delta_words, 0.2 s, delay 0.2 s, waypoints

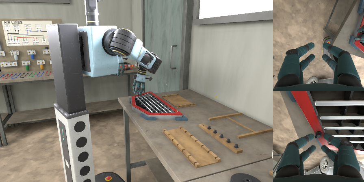R -4 414 1339, -25 97 -7, 31 1 -95, 23, tips 18 -18 131, 19 21 131, -19 15 131, -19 -16 131. L -144 304 1487, 0 100 0, 62 0 -79, 20, tips 19 18 131, 19 -18 131, -19 -18 131, -19 18 131. Base. Camera 467, -1 29 96, 100 2 0

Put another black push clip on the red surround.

R right 1 up 2 tipnear 1 close 1t500499500i500499500m500504500r500496500 L right 0 tipaway 0 open 1t500500500i500499500m500499500r500500500 B500500500
